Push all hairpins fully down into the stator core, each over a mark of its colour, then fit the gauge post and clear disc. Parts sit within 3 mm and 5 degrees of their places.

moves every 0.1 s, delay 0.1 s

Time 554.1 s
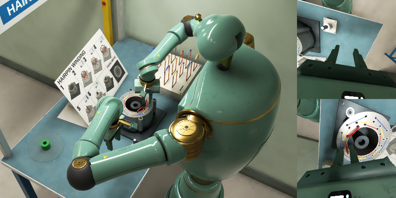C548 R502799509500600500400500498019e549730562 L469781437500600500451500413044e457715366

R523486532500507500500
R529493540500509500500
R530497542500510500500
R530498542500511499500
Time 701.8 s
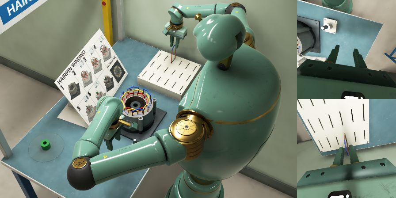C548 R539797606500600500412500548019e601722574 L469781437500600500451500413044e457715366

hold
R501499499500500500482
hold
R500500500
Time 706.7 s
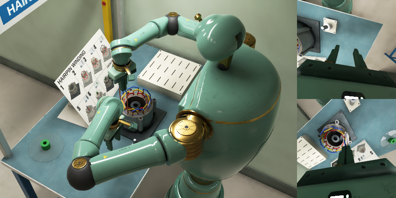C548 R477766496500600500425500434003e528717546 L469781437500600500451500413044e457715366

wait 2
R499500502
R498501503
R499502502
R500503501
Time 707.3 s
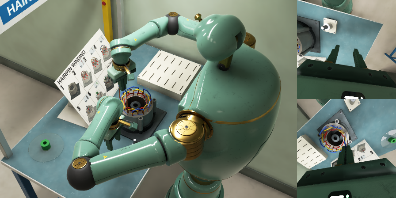C548 R476766497500600500425500434003e528717546 L469781437500600500451500413044e457715366

R501503500
R501505500e500507499
R500508500
R500512499
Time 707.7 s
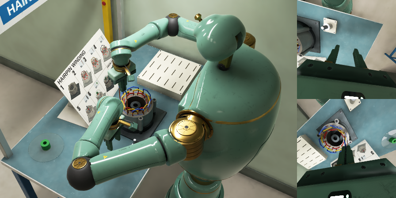C548 R476768497500600500425500434003e528718546 L469781437500600500451500413044e457715366

R500520500
R500527500
R500533500
R500537500
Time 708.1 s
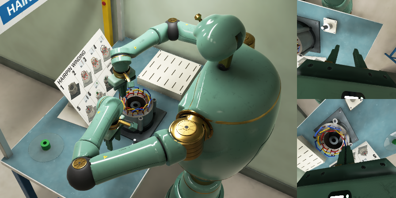C548 R476778497500600500425500434003e529724546 L469781437500600500451500413044e457715366

R501536500e504524495
R501531500e504522495
R500523500
R500514500500500500516
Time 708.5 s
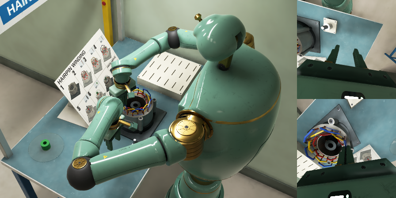C548 R476793497500600500425500434003e531733544 L469781437500600500451500413044e457715366

R500506499
hold
hold
hold
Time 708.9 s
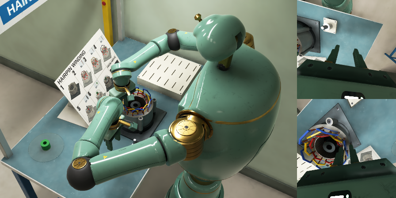C548 R476796497500600500425500434019e531735543 L469781437500600500451500413044e457715366

hold
R501488501
R503477502500502500500
R512476512500507500500
R521482522500513500500
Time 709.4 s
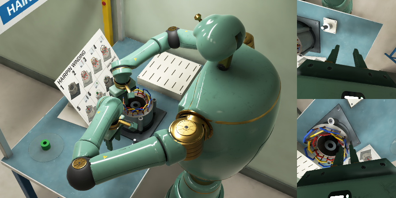C548 R476791497500600500424500435019e531732544 L469781437500600500451500413044e457715366

R526489528500516500500
R527494528500517500500e528504524 L502500502
R526497527500518500500 L507504507
R527497528500518499500 L513508514
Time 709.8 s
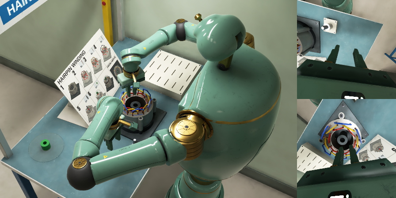C548 R486785508499600500412499453019e541731555 L470781437500600500451500413044e457715366

R526497528500518499500 L520513523
R526497528500518499500 L526517530
R526496528500518500500 L529519532
R526497528500518500500 L527518530
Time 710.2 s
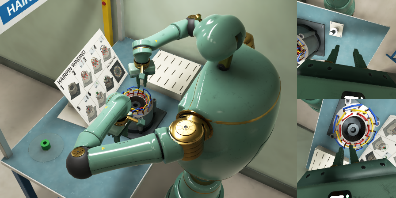C548 R498784521500600500402500479019e555731565 L478786447500600500451500413044e454719379

R527497528500518499500e535501512 L519518520
R526496527500518499500 L510517510
R526496527500518500500 L504511503
R526497526500517500500
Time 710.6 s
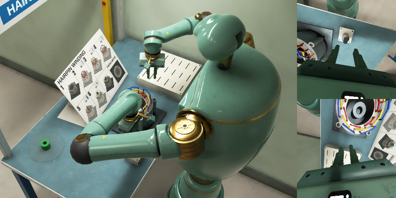C548 R509782533500600500400500507019e570731571 L486794456500600500451500413044e454725393

R526497527500517499500
R526496527500517499500 L500499500
R527496529500517500500
R527496529500516500500
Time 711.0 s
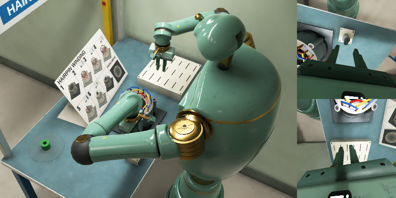C548 R520781545500600500406500533019e586728574 L486795456500600500451500413044e454726393

R523497524501511499500
R517498518501505499500
R509498509500502500500
R503499503
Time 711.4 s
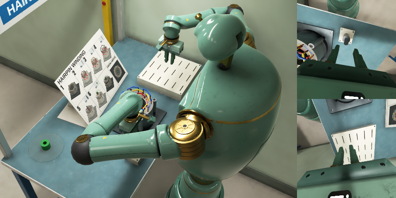C548 R530780556500600500412500548019e599724574 L486795456500600500451500413044e454726393

hold
hold
L506502499
L512505499
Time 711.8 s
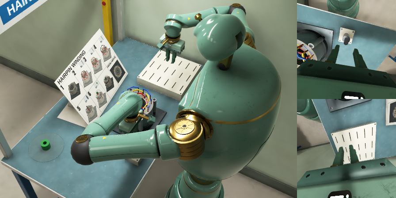C548 R531779557500600500413500549019e601723574 L486795456500600500451500413044e454726393

L509510499
L504516499
L501523499
L500525500
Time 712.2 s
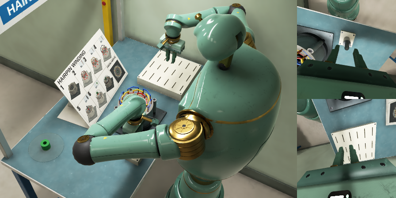C548 R531779557500600500413500549019e600723574 L489800456500600500451500413044e455729394

L500518500
L500508499
L500503499
hold
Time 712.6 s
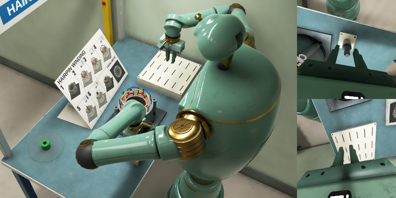C548 R531779557500600500413500549019e600723574 L489808456500600500451500413044e457734394

hold
L500499500500500500460
L501499500500500500460
L501499500500500500468
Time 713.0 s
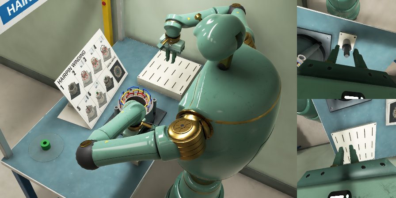C548 R531779557500600500413500549019e600723574 L489808456500600500451500413032e457734394

hold
hold
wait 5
L501490500
L501480500
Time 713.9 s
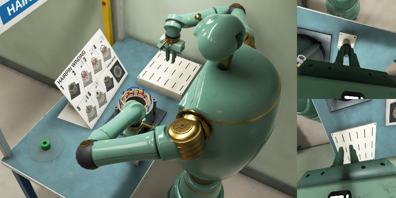C548 R531779557500600500413500549019e600723574 L489808456500600500451500413016e457734394

L500474500
L500469500
L500460501
L500451501e494469501
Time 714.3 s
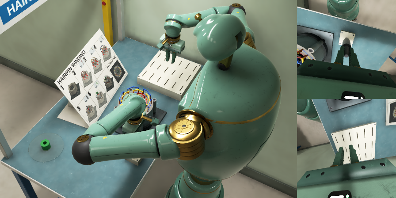C548 R531779557500600500413500549019e600723574 L489796456500600500451500413016e455727394

L500448501
L500447503
L500448512
L500454523
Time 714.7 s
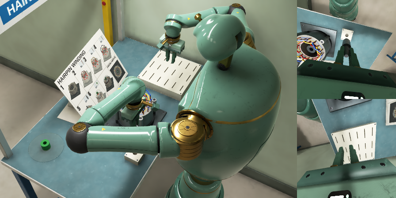C548 R531779557500600500413500549019e600723574 L489773457500600500451500413016e452712395

L501469538
L501483548
L501492553e510501545
L501497554501500500500
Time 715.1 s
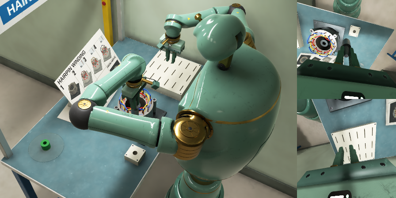C548 R531779557500600500413500549019e600723574 L489762474500600499451499413016e454701408

L501499554
L501499553
L501503551
L501509547
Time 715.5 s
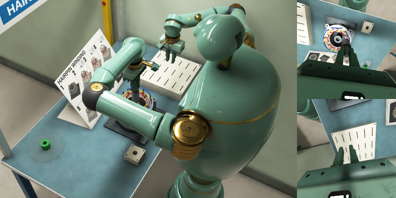C548 R531779557500600500413500549019e600723574 L489763498501600499451500413016e461703428

L501520529
L500528511
L500529501
L500523498
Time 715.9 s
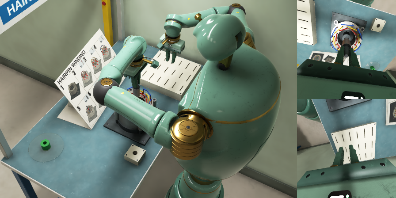C548 R531779557500600500413500549019e600723574 L490772509500600500451500413016e468710439

L500513498
hold
hold
hold
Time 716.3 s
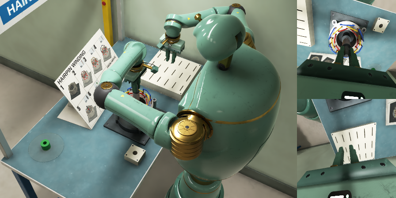C548 R531779557500600500413500549019e600723574 L489778508500600500451500413016e468714439

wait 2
L499499502
L498500503
L498502501e501507500
L499503500e500508498
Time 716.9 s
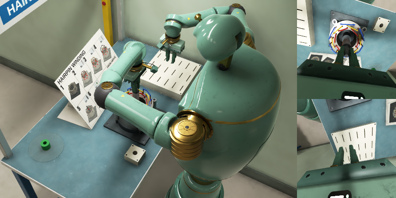C548 R531779557500600500413500549019e600723574 L489778509500600500451500413016e468714440

L500504499e500504499
L501504499
L501505500
L501507500
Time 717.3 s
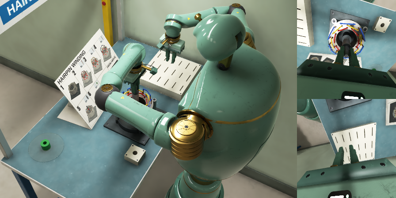C548 R531779557500600500413500549019e600723574 L489780509500600500451500413016e468717440

L500505499
hold
hold
hold
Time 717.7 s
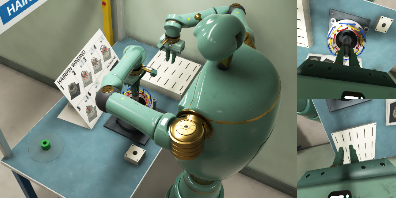C548 R531779557500600500413500549019e600723574 L489783509500600500451500413016e469719440

L501505500
L501511500
L501512500
L501509500500500500524
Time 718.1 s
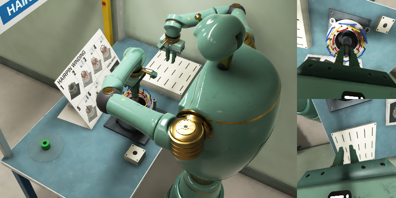C548 R531779557500600500413500549019e600723574 L489787509500600500451500413016e469721440

L501505500
hold
hold
hold
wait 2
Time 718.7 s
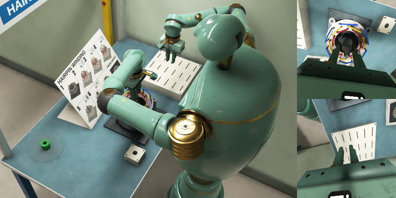C548 R531779557500600500413500549019e600723574 L489789509500600500451500413040e470722440

L500500499
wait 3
L500499499
hold
Re500504500 Le498502499
R500498500e500507501 L500499500e497503500
Re499507501 Le496503500
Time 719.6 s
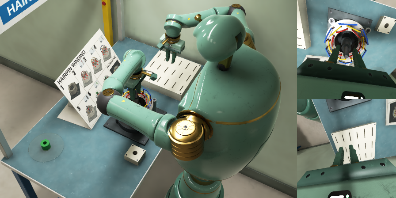C548 R531779557500600500413500549019e600724574 L489789509500600500451500413040e469723440

Re499507501 Le496504500
Re499509501 Le496505500
Re499511502 Le496505500
Re498512502 Le495505500
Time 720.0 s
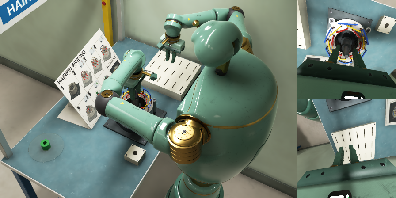C548 R531779557500600500413500549019e600727575 L489789509500600500451500413040e468725440

Re498512502 L500498500e495506500
R501499499e498513502 Le495506500
Re497514502 Le495506501
Re496515503 Le495507501
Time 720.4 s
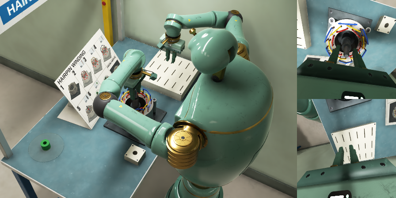C548 R531779557500600500413500549019e600733576 L489788509500600500451500413040e466727440

Re496515503 Le495507501
Re495515503 Le495507501
Re495515503 Le496507501
Re495515503 Le496507501
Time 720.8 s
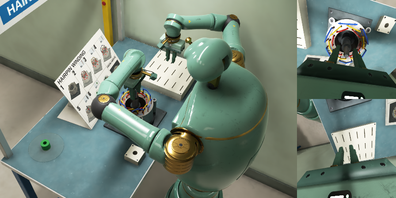C548 R531779557500600500413500549019e598739577 L489788509500600500451500413040e464730441

Re494514503 L500500500e496507501
Re494513503 Le496506501
R500500500e495513503 Le497506501
Re495512502 Le497505501
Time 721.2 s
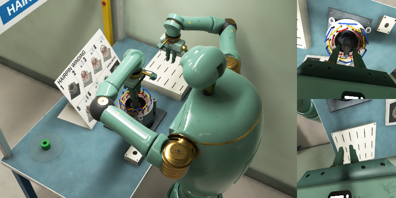C548 R531779557500600500413500549019e596745579 L488789509500600500451500413040e462733441

Re495510502 Le498504500
Re496508502 Le498505500
R500501499e496507502 Le498504500
Re498507502 L500501500
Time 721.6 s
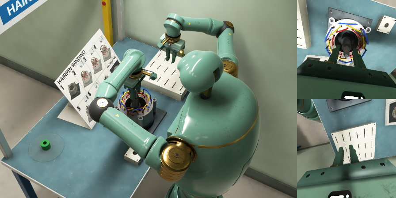C548 R531779557500600500413500549019e594750579 L489788509500600500451500413040e461735442

R500501500
hold
hold
hold
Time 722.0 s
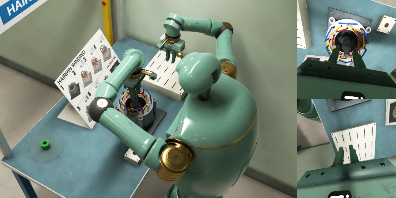C548 R531779557500600500413500549019e593751580 L489788509500600500451500413040e461736442

hold
hold
hold
L500487499
L498475498501500500536
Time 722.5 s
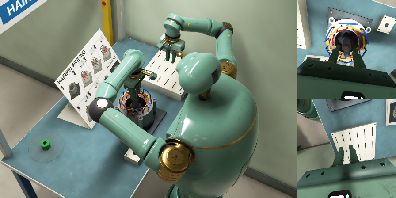C548 R531779557500600500413500549019e593751580 L489789509500600500451500413040e461736442

L487472494
L474477489
L460487485500500502500
L452498482501500503500e482508473
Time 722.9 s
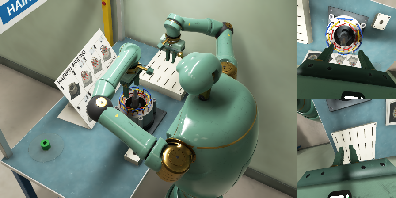C548 R531779557500600500413500549019e593751580 L483778506500600501451501413076e460730437

L450504481502500504500
L450504481502500504500
L450503481503500505500
L450504481503500505500
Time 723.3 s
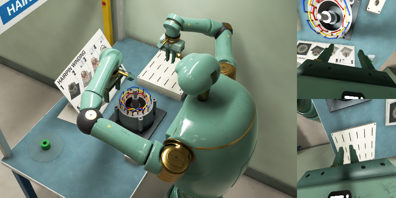C548 R530779557500600500413500549019e593752580 L461778498495600503451500413076e452733426

L449504481502500505500
L449504481502500505500
L450504481503500505500
L449503481503500505500e494516480
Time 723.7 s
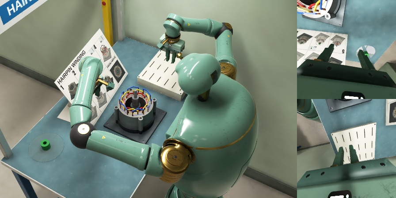C548 R530779557500600500413500549019e593752580 L439780490488599507451500413076e448738415

L450503481503500505500e495516484
L450504481502500506500e496514487
L450504481502500506500
L449503482503499505500
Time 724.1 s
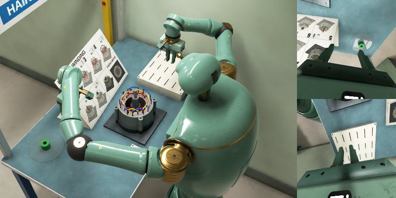C548 R531779557500600500413500549019e593752580 L417781481482598511450500413076e445745407

L450506482503499505500
L451510482503500506500
L458521485503500506500
L466533488503500505500
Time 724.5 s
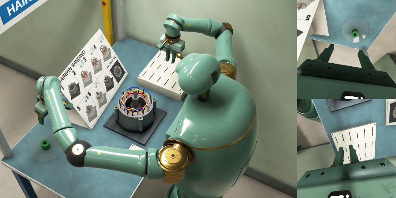C548 R531779557500600500413500549019e593752580 L395784473475596515451500413076e445750405

L479543493503500505500
L490548498503500505500
L497547500
L501542501
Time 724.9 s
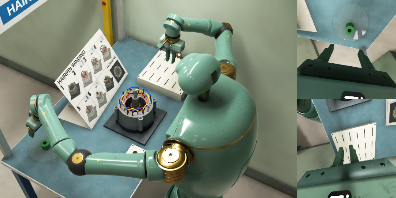C548 R530779557500600500413500549019e593752580 L384802469469593518450500413076e445760402

L502534501501500501500
L501524501
L501513500
hold
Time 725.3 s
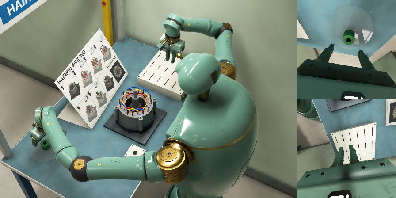C548 R530779557500600500413500549019e593752580 L384817469468593519450500413076e446768401

hold
hold
hold
L503506498
L506513496
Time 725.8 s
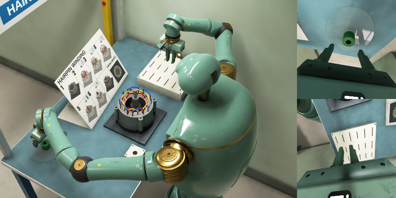C548 R530779557500600500413500549019e593752580 L384819469468593519450501413076e446769401

L505518496
L502520497
L501518499
L501513500
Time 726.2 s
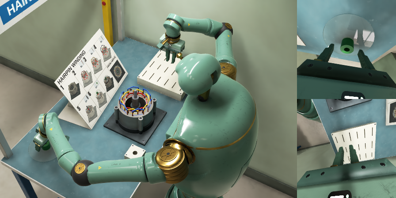C548 R530779557500600500413500549019e593752580 L386826468468593519450501413076e447772399

hold
L501501499
hold
L500500500
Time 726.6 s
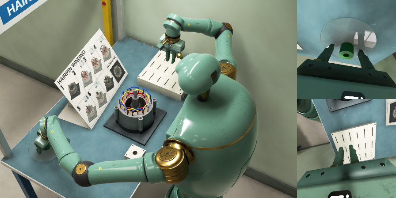C548 R530779557500600500413500549019e593752580 L386829468468593519450501413076e448774400

hold
L500499500500500500460
L501499500500500500460
L501499500500500500460
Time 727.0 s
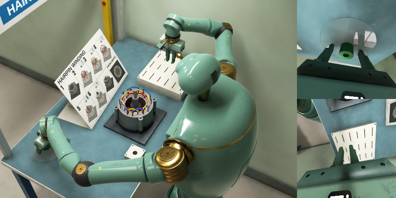C548 R530779557500600500413500549019e593752580 L386830468468593519450501413064e448774400

L500500500500500500461
L500498500
L501489500e498491499
L500476500
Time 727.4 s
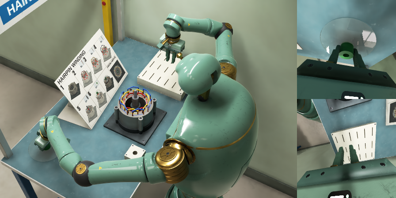C548 R531779557500600500413500549019e593752580 L386829468468593519450500413039e448774400

L500462499
L501453499
L500448500
L500445500
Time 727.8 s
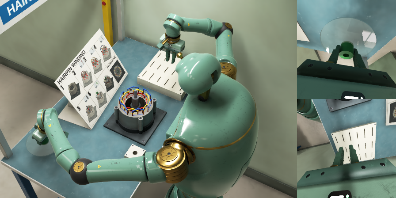C548 R530779557500600500413500549019e593752580 L386815468467593519450500413039e446767398

L500445500
L501445500
L504445502
L510448504
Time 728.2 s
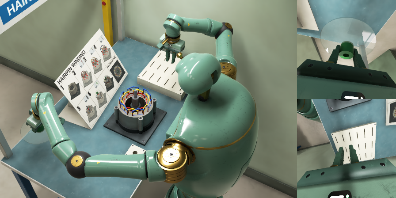C548 R530779557500600500413500549019e593752580 L386792468468593519451500413039e445756399

L523458509
L536470514
L545484518
L549493520
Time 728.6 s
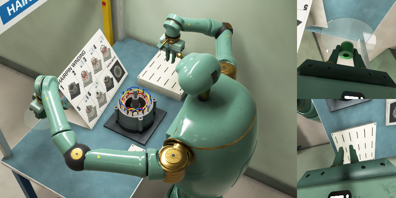C548 R530779557500600500413500549019e593752580 L395774472467592519451500413039e445747400

L550498520
L551499520
L551499519
L551499520
